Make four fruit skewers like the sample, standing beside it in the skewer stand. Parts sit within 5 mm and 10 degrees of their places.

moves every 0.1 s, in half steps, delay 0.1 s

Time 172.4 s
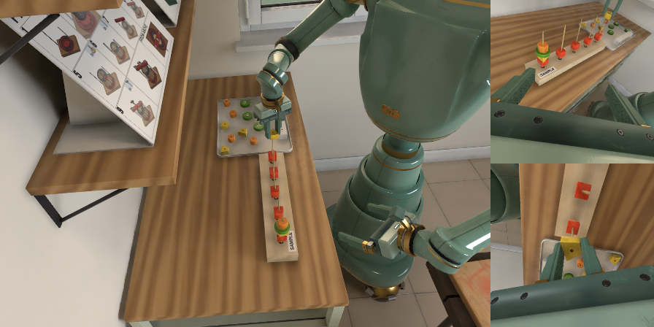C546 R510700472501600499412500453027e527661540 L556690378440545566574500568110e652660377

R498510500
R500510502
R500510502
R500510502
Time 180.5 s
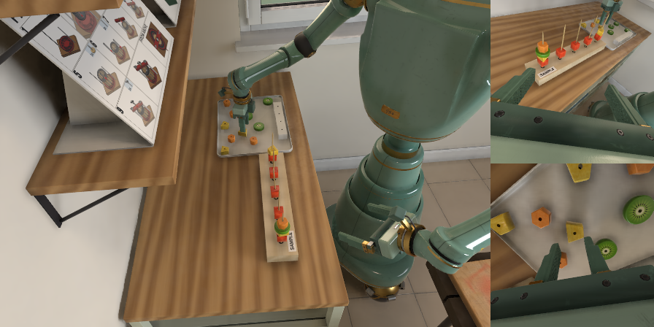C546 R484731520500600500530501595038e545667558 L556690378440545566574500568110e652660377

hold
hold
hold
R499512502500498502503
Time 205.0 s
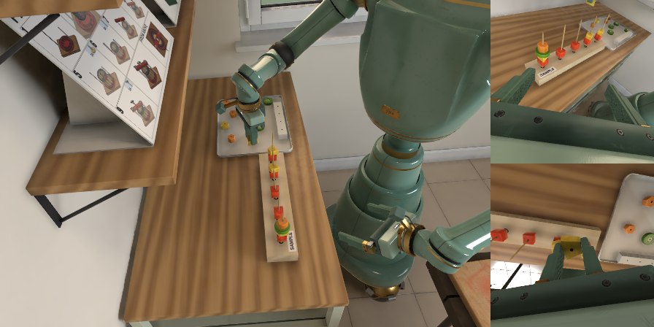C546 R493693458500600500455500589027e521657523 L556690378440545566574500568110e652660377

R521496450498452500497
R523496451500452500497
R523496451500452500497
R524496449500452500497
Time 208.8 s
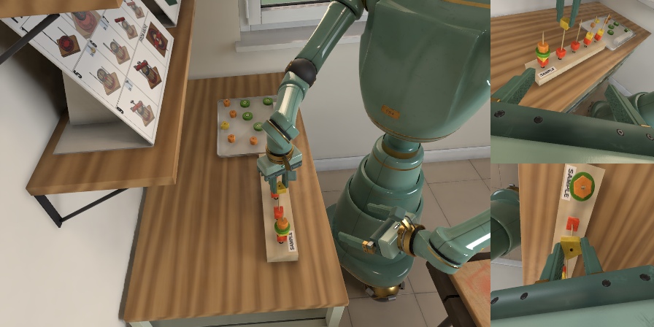C546 R511697411500600500412500453027e531649481 L556690378440545566574500568110e652660377

R500510502
R500510500
R500510500
R500510500
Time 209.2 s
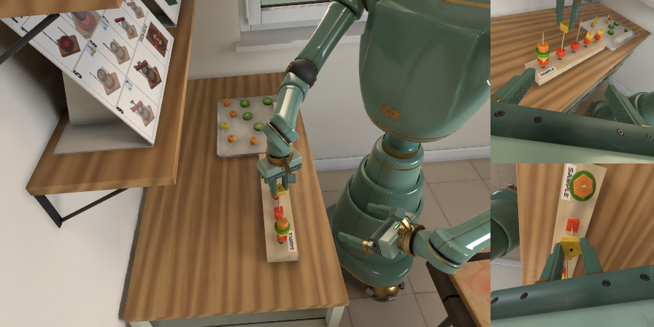C546 R511700411500600500412500453027e532649481 L556690378440545566574500568110e652660377

R500512500
R500510500
R500510500
R500510502
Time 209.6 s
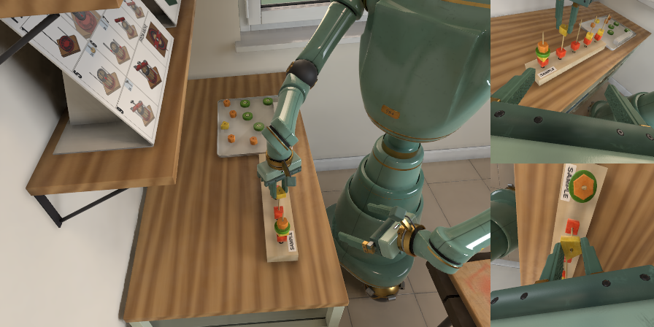C546 R511702411500600500412500453027e532650480 L556690378440545566574500568110e652660377

R500510502
R500510500
R500510500
R500510500
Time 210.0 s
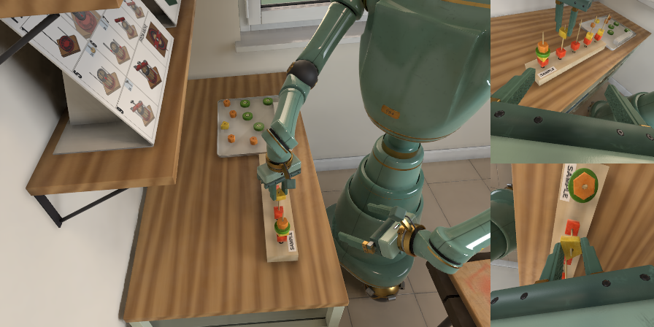C546 R511705411501600500412500453027e533650480 L556690378440545566574500568110e652660377

R500510502
R502510501
R502510500
R500510500
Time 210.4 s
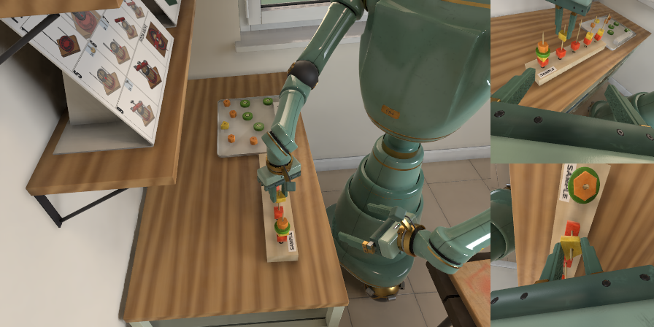C546 R511707411500600500412500453027e533650480 L556690378440545566574500568110e652660377

R500510500
R500510502
R500510502
R500510500
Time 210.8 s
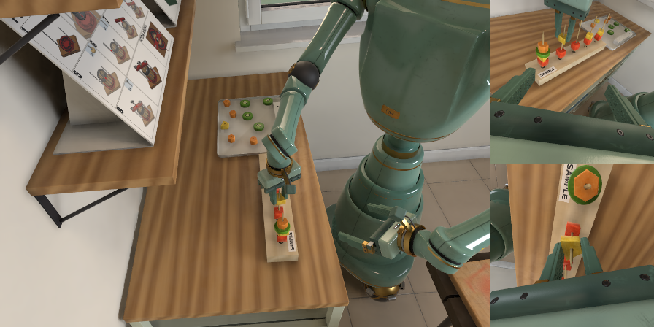C546 R511710411500600500412500453027e534651480 L556690378440545566574500568110e652660377

R500510500
R500510500
R500510500
R500510500
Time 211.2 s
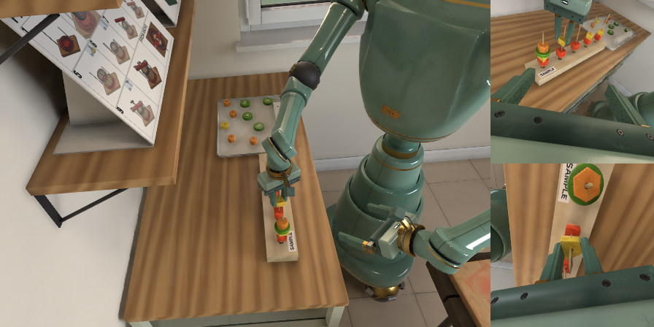C546 R511712411500600500412500453027e534651480 L556690378440545566574500568110e652660377

R500510500
R500510500
R500510500
R500510500
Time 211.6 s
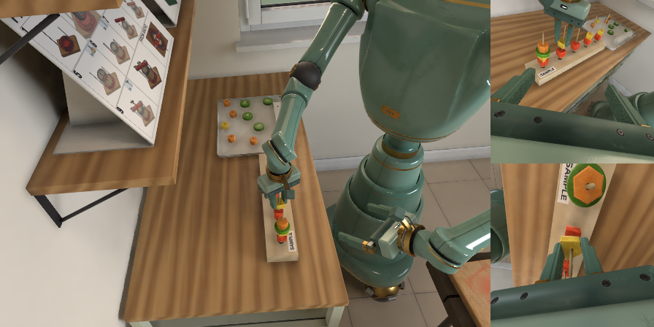C546 R511715411500600500412500453027e535651479 L556690378440545566574500568110e652660377

R500510500
R500508500
R500508502
R502506501
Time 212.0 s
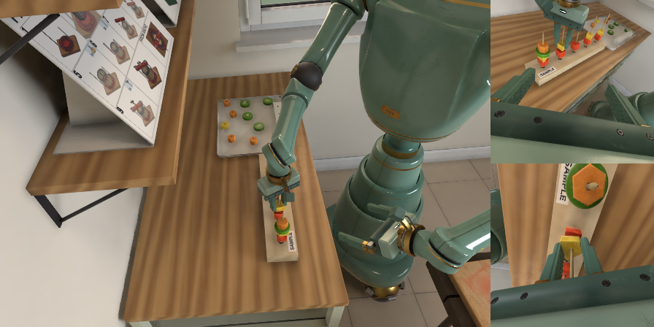C546 R511717411500600500412500453027e535650478 L556690378440545566574500568110e652660377

R502504500
R500502500
hold
hold
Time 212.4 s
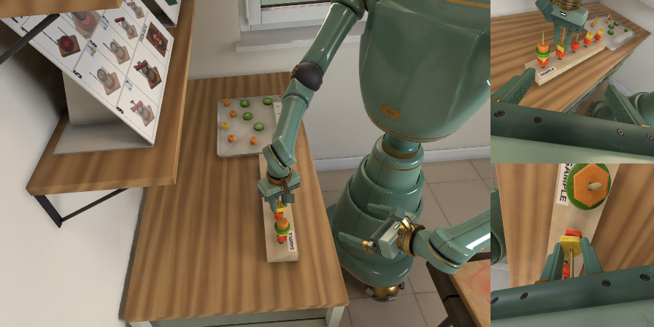C546 R511718411500600500412500453027e536650478 L556690378440545566574500568110e652660377

R500500502500500500515
R500500500500500500513
hold
hold
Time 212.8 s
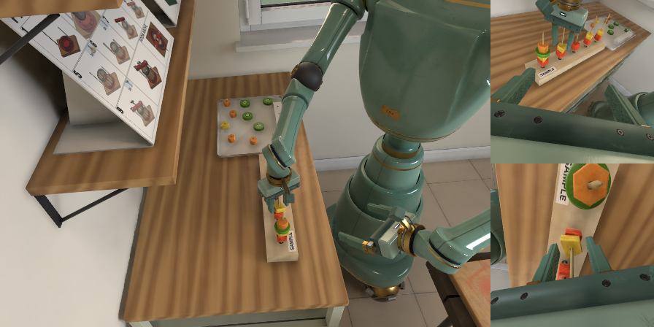C546 R511718411500600500412500453040e536650478 L556690378440545566574500568110e652660377

hold
R501490504
R498476507
R491466515
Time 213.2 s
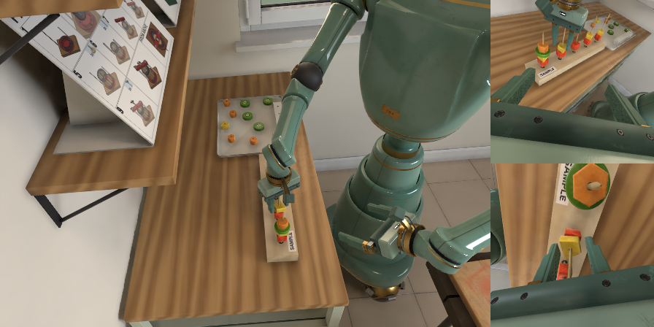C546 R511718411500600500412500453040e535651478 L556690378440545566574500568110e652660377

R486464526
R485468532
R487472530
R491480521
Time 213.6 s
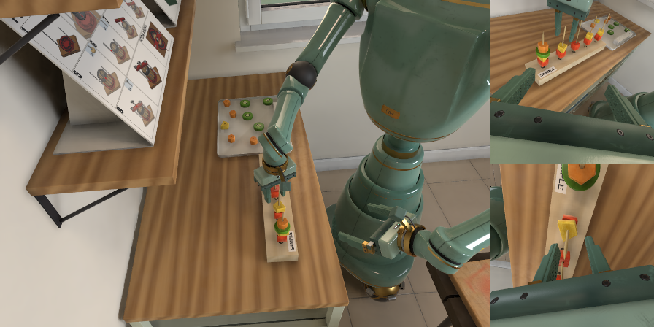C546 R508710416500600499412500453040e532653485 L556690378440545566574500568110e652660377

R497492511
hold
hold
R498500500500502500497
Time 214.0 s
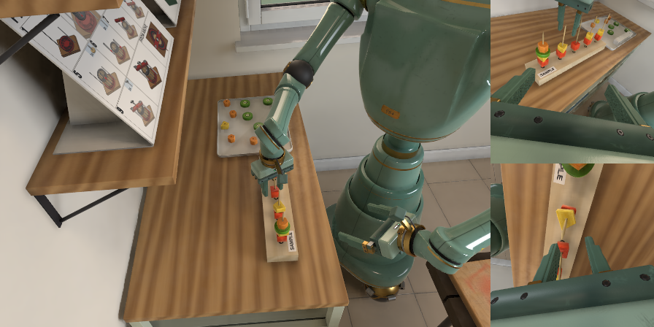C546 R507708419500600500412500453040e530654487 L556690378440545566574500568110e652660377

R486500510500516500497
R472500521500532500500
R464500529500542500500
R460500530500546500500
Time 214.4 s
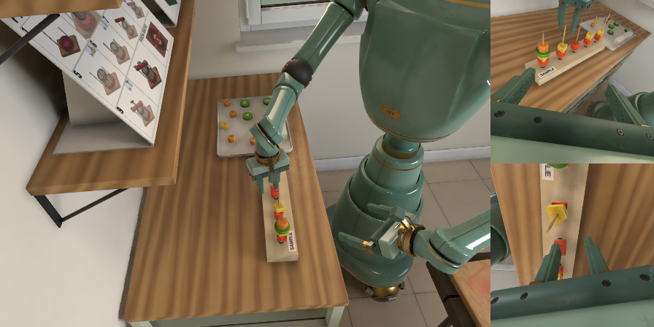C546 R503708422500600500405500468037e530654489 L556690378440545566574500568110e652660377

R461500534500548500500
R464500540500548500503
R470502545500548500500
R475506547500548500496
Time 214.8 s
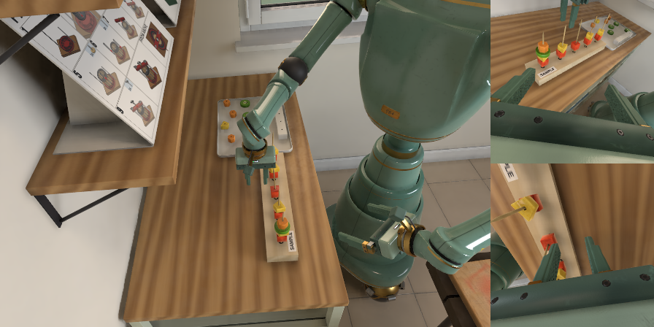C546 R495708429500600499400500503040e527654493 L556690378440545566574500568110e652660377

R482510552500548500500
R484512553500548500500
R484510553500548500500
R484510551502548500500
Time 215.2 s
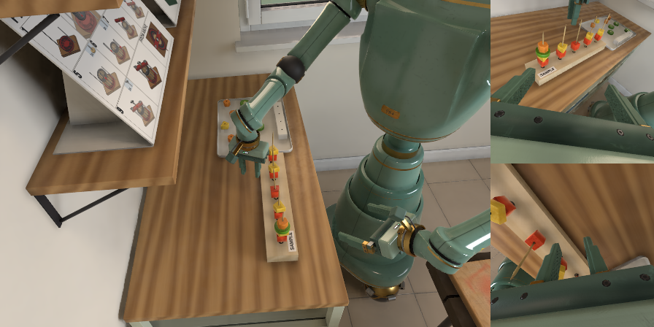C546 R490711440500600499408501539036e526658502 L556690378440545566574500568110e652660377

R484510551502548500500
R484510551500548500500
R486510551500548500500
R488510550500548500500
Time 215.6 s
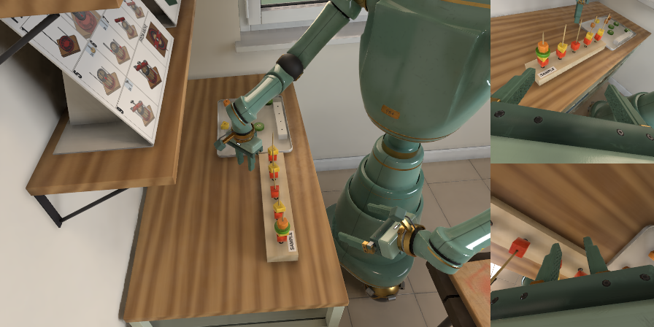C546 R487713451500600499428500569036e526661511 L556690378440545566574500568110e652660377

R488512550500548500500
R486512551500548500500
R484510553500548500500
R484508551500548500500
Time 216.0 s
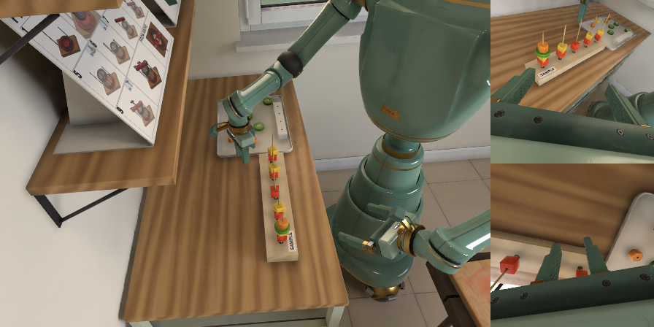C546 R483715462500600499458501591036e527663519 L556690378440545566574500568110e652660377

R484506553502548500500
R486508553502548500500
R486510551500548500500
R485510549500548500500
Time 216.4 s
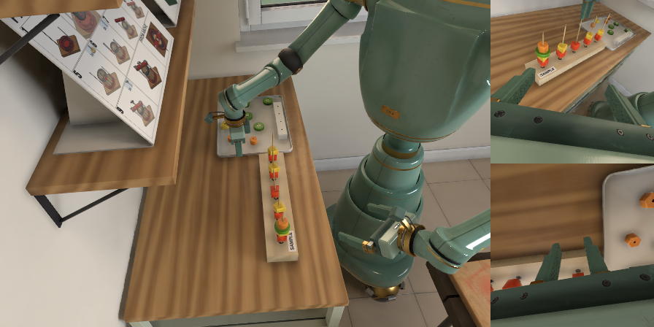C546 R480717473500600500493500600036e528664526 L556690378440545566574500568110e652660377

R484510551500548500500
R484512551500548502500
R486514551500548502500
R486512553500548500500e511506520
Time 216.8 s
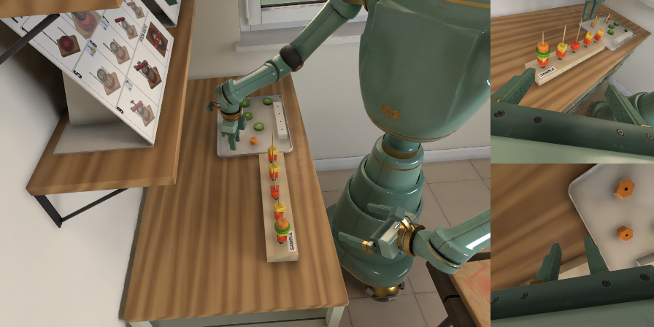C546 R476720484499600500529500596036e530665532 L556690378440545566574500568110e652660377

R488512552500548500500
R490512552500546500500
R488510550500548500500
R488510550500548500500
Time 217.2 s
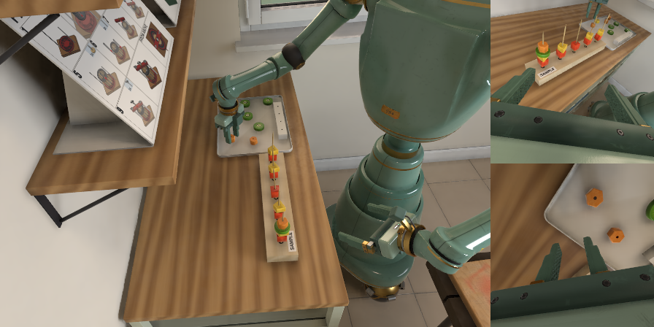C546 R473723496500600500562500579036e532666537 L556690378440545566574500568110e652660377

R488510550502548501500
R488512552502548501500
R488510552500548500500
R488510552500548500500
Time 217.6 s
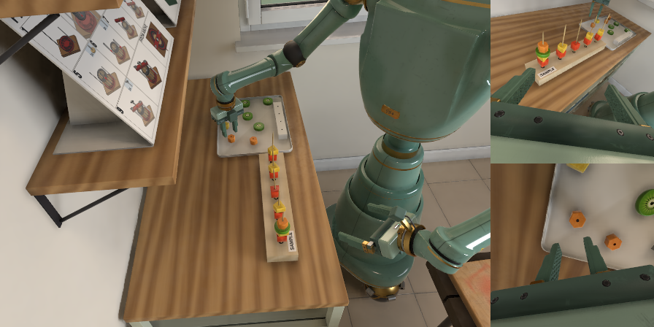C546 R470725507499600501586500551036e534666541 L556690378440545566574500568110e652660377

R488510550500548500500
R486510551500546500500
R486510553500546502500
R486510553500548502500
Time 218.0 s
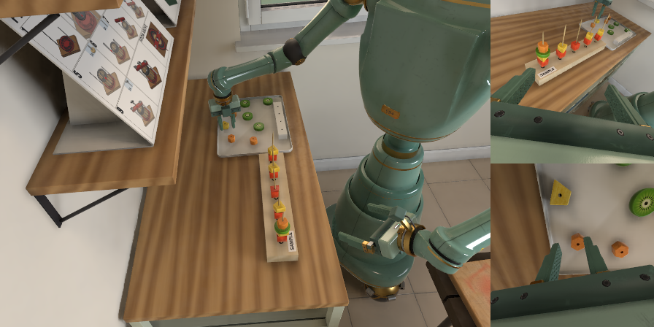C546 R467727518500600501598500517036e534666544 L556690378440545566574500568110e652660377

R488510550500548500500
R488510550500548500500
R489508546500544502500
R491506537502536501500
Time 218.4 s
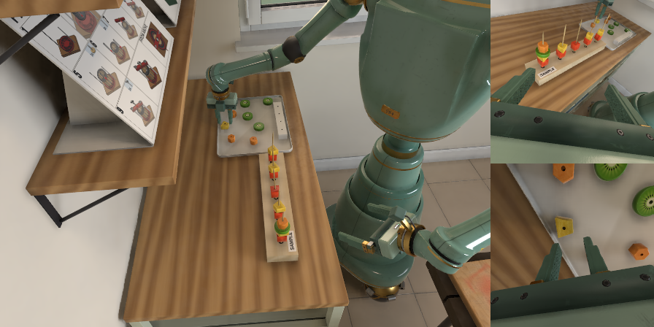C546 R464730529500600500598500481036e534665546 L556690378440545566574500568110e652660377

R495502522502520500500
R499500506500506500500
hold
hold
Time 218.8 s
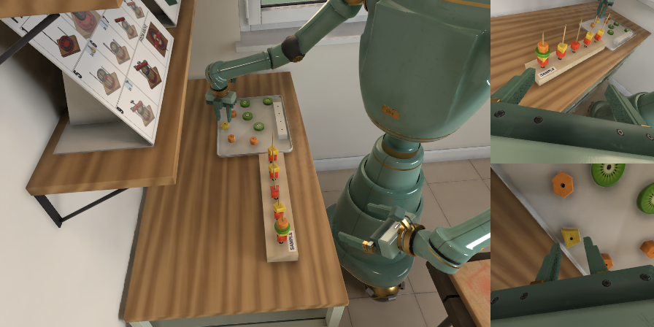C546 R464731533500600501595500469036e534664547 L556690378440545566574500568110e652660377

R500508502500500500497
R501520504
R501524506
R503524505
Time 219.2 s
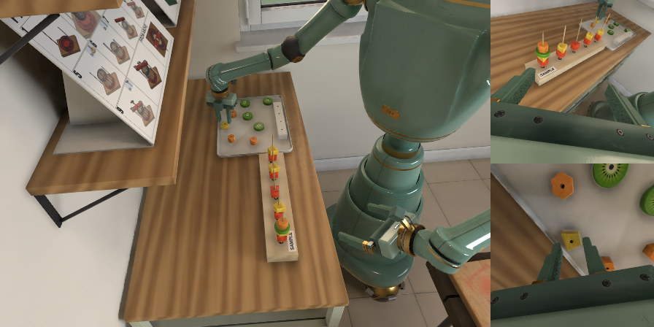C546 R464733534500600501595500469033e534664547 L556690378440545566574500568110e652660377

R503524503
R502522501
R500512500
hold
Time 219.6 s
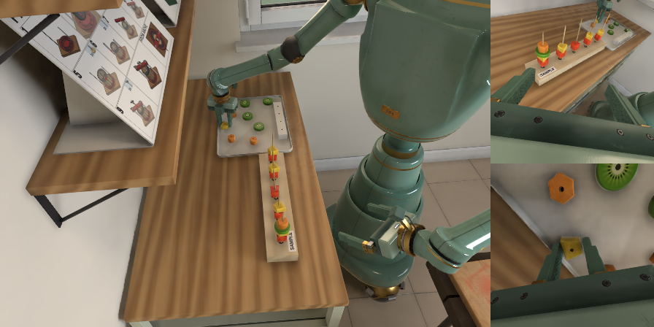C546 R464738534500600501595500469033e533664545 L556690378440545566574500568110e652660377

hold
R500498500500500502497
R500500500500500502497
R502500500500500500497
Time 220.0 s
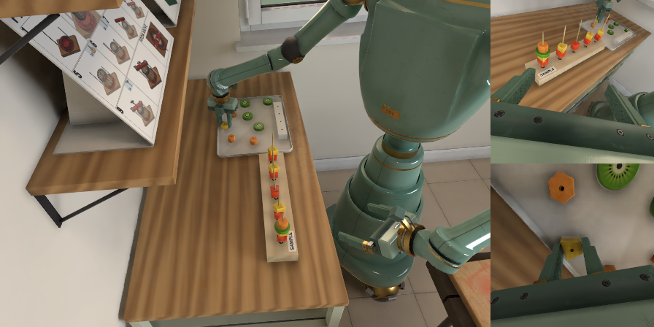C546 R464738534499600501595501469030e533664545 L556690378440545566574500568110e652660377

hold
R500498500500500500497
hold
R500500502500500500497
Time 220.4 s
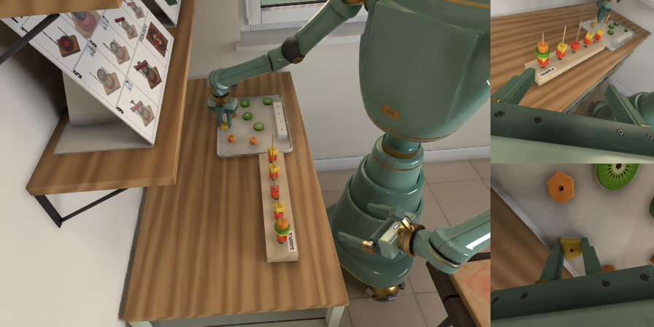C546 R464738534500600501595501469027e533664545 L556690378440545566574500568110e652660377

R500500502500500500497
R500498500500500500497
R500498500500500500497
R500500500500500500497
R500500500500500500497
R502500500500500500497
R502496500500500500497
R500482502500500500497
R500464500500500500497
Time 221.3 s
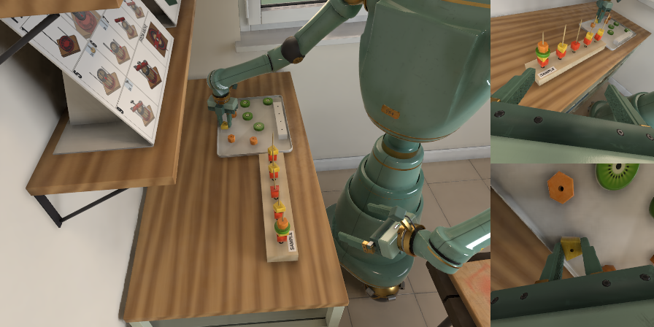C546 R464738534500600501595501469027e533664545 L556690378440545566574500568110e652660377

R504452493500490500497
R508450482500480500497
R513456470500466500497
R516464463500454498497
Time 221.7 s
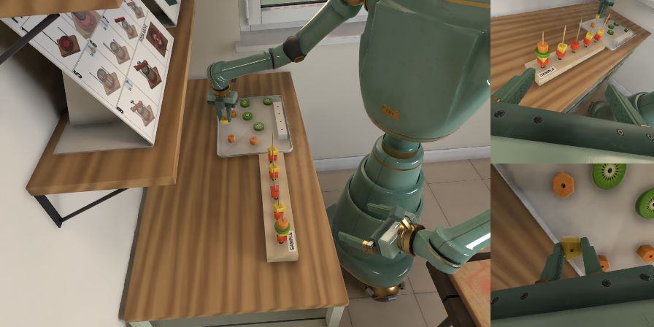C546 R465729532499600501597501476027e535665548 L556690378440545566574500568110e652660377

R519468458500448498497
R520468458500446498497
R520468458500446498497
R519468458500448500497
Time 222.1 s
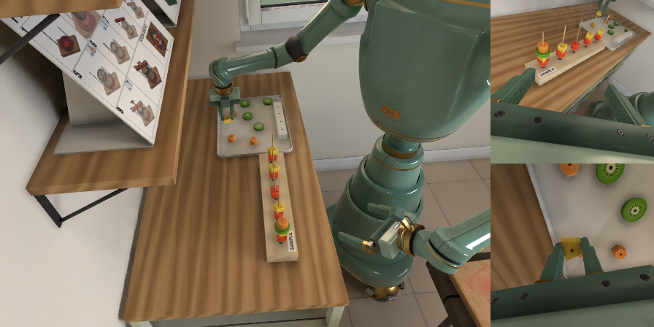C546 R468722523499600501599501512027e537665549 L556690378440545566574500568110e652660377

R518468456500450500500
R518468456500448498497
R519468458500448498497
R520468458500448498500
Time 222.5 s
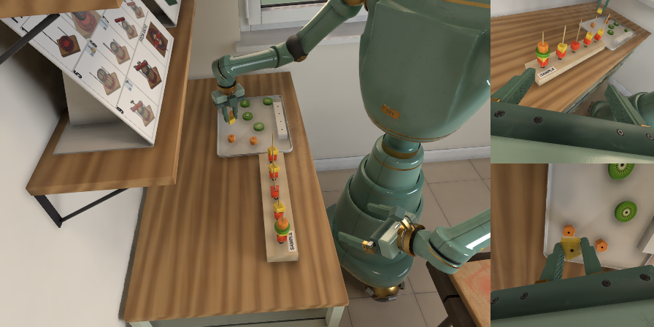C546 R472715514499600501587501549027e536665549 L556690378440545566574500568110e652660377

R520470458500450500500
R520470456500448500500
R520468456500448498500
R519466458500448498500
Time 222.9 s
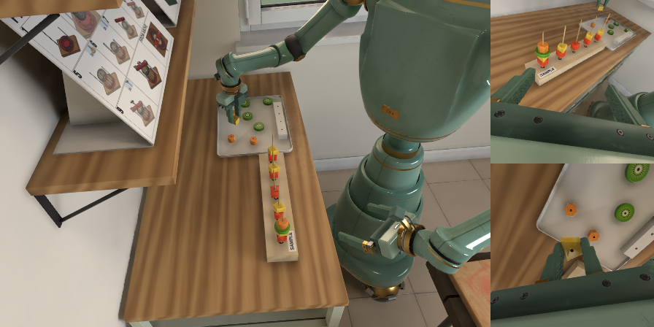C546 R477708505498600501562501579027e534664548 L556690378440545566574500568110e652660377

R519466458500450500500
R519468458500450500500
R519472458500450498500e485496481
R518474456500448498500
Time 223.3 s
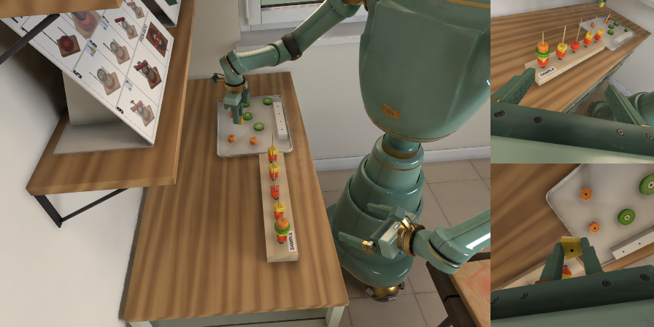C546 R481701495498600500527500596027e530662546 L556690378440545566574500568110e652660377

R520476454500448500500
R520480454500448500500e478484487
R522484455500450498500
R523486453500450498500e481488480
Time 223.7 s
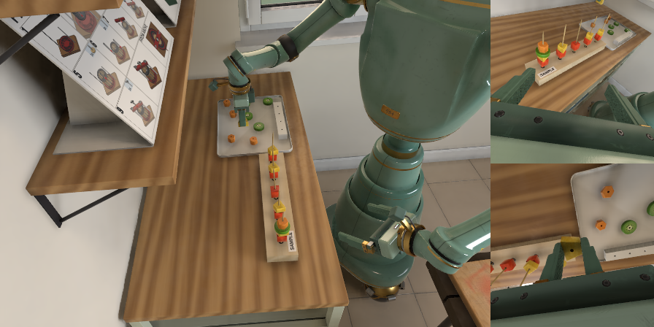C546 R485696485499600500488500599027e527660542 L556690378440545566574500568110e652660377

R523488451500448500500e482488478
R522490449500448500500
R522494447498450500500
R521496445498450500500e487494464
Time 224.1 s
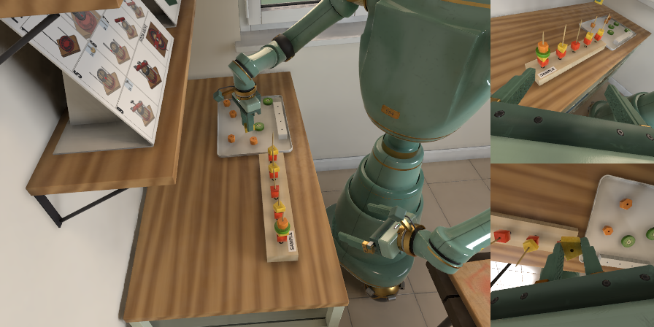C546 R490694475499600500451500587027e523658537 L556690378440545566574500568110e652660377

R520494448500450500500
R521494450500448498500
R524494449500448498500e492494461
R526494448500448500497
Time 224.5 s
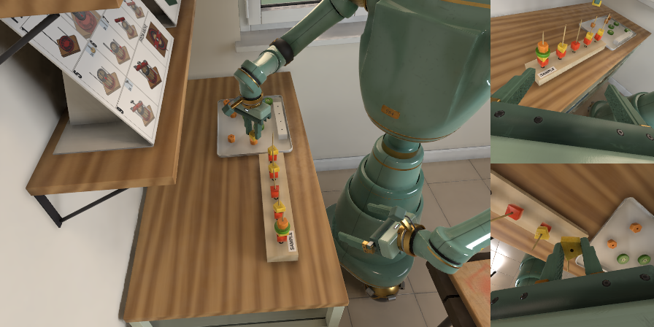C546 R495693463500600499422500562027e521657528 L556690378440545566574500568110e652660377

R524494449498450500500
R524494449498450500500
R524496449500450500500e496490458
R524496447500448500497
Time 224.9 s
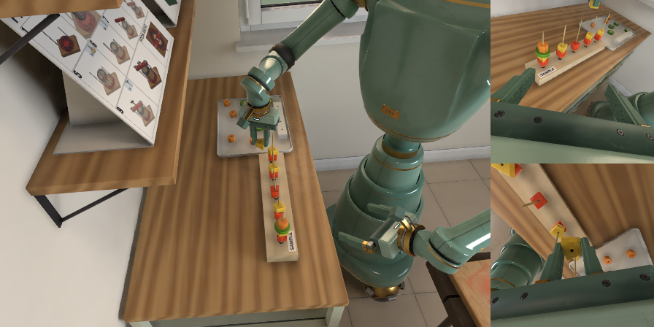C546 R500692452500600499404501528027e521656519 L556690378440545566574500568110e652660377

R522496449500448500500
R522498449498448500497
R522498449498448500497
R523500451500452502500
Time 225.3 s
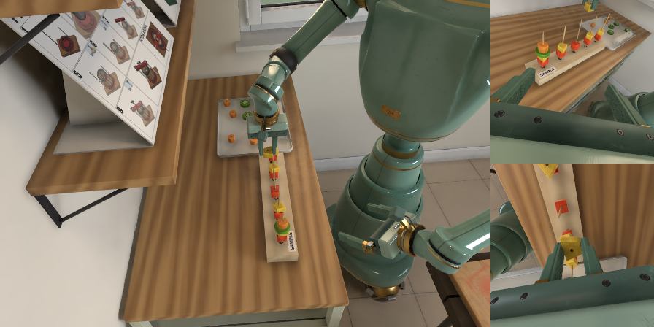C546 R505692441501600500401501489027e521655509 L556690378440545566574500568110e652660377

R520500454500456502500
R517500461498462500500
R511498479498476500497
R505498495
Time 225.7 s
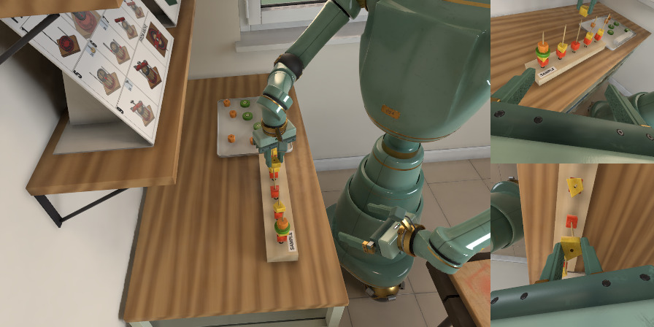C546 R510692431501600500410501456027e524655499 L556690378440545566574500568110e652660377

hold
hold
hold
R497500505500500500497
R494502508500500500497
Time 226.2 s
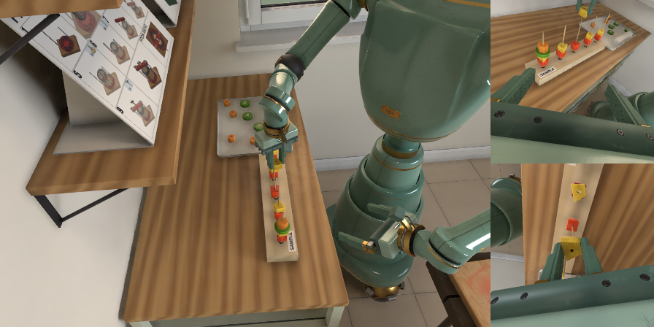C546 R510692430500600500412500453027e525655499 L556690378440545566574500568110e652660377

R492504510500500498497
R494506508500500498497
R496508507500500500497
R497510505
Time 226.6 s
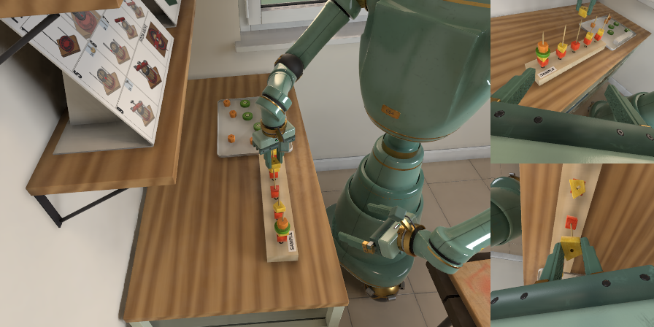C546 R509693432501600499412501453027e524655500 L556690378440545566574500568110e652660377

R499510502
R500508500
R500506502
R500506502
